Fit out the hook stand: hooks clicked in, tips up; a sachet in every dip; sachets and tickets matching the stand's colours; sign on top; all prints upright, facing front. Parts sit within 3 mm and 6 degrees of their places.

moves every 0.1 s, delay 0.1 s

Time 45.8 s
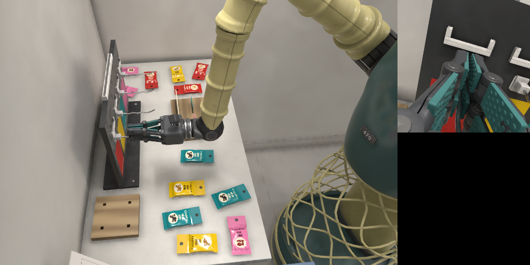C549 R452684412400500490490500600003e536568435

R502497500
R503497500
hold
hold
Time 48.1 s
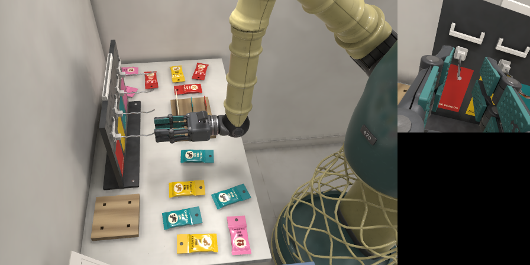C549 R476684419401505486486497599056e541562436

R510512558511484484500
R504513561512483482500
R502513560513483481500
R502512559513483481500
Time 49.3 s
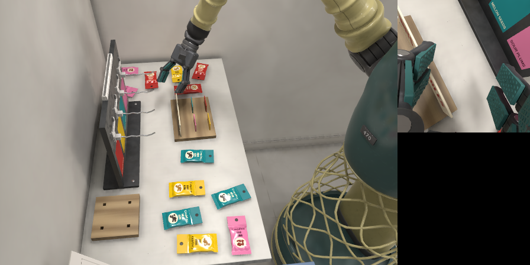C549 R471703498464584459413485547073e541557468

R474519554518481490500
R471520551518481491500
R469520550519481492500
R468520550519480493500e470551494
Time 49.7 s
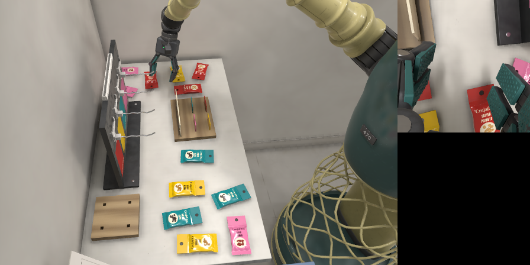C549 R461711519484595473403489520073e526577463

R467520548518481493500
R469519546517482494500
R474516537514484495500
R481512526510489497500
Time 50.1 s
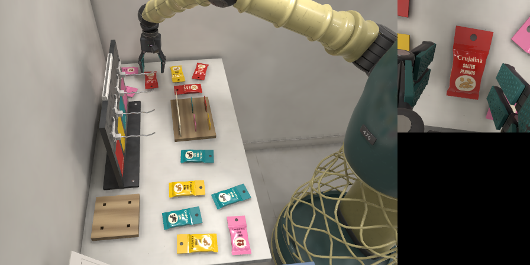C549 R448719539499600494400498491073e515599464

R489507514506494499500
R495503503503497500500
hold
hold
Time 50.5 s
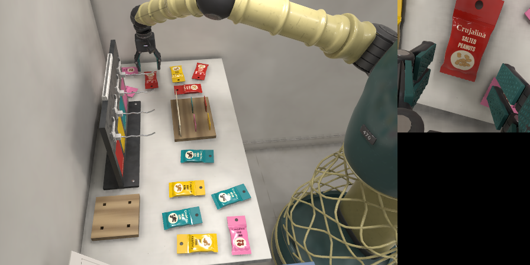C549 R445721543500600500401500485073e513604464

hold
hold
R503512491e500501498
R505524485500499500500
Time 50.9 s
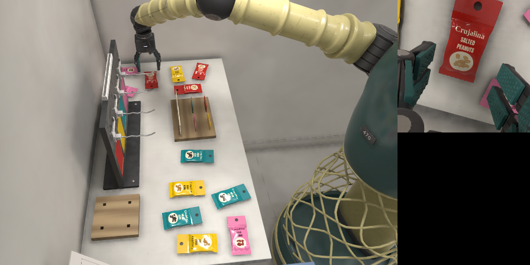C549 R445723542500600500401500485073e513604464

R504527489
R501523496500499500471
R501513500
hold
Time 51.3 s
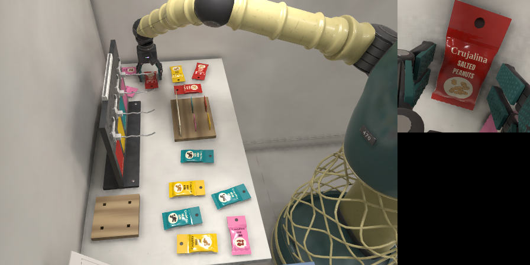C549 R447733539501600500401501484060e512609463

R500498499
hold
hold
hold
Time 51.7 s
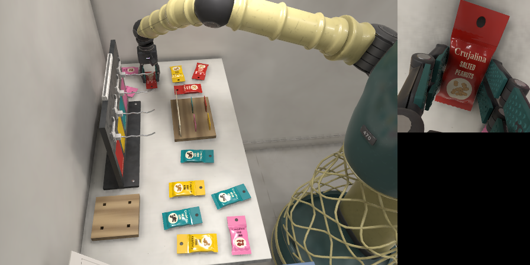C549 R446732539500600500401500484046e512609463

hold
hold
R501485498
R504471494498502501500
R516465480492507503500
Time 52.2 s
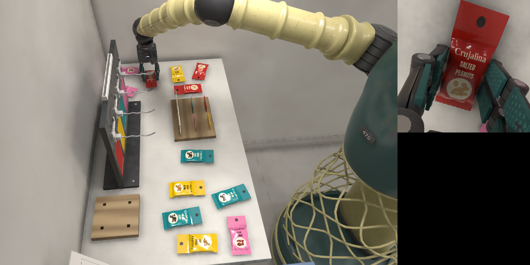C549 R448725537499600497401498486046e513604461

R529468466486511504500e520448501
R533472458483513504500e524444505
R535474455482515504500e527446508
R535475454481515505500e529449510
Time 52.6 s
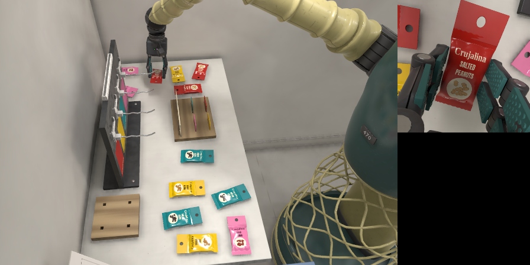C549 R462713519488596474401490509046e524581463

R535475453480515505500e531451513
R534475452480515505500e532454517
R532477451480515506500e534457521
R529480449480516508500e535461525
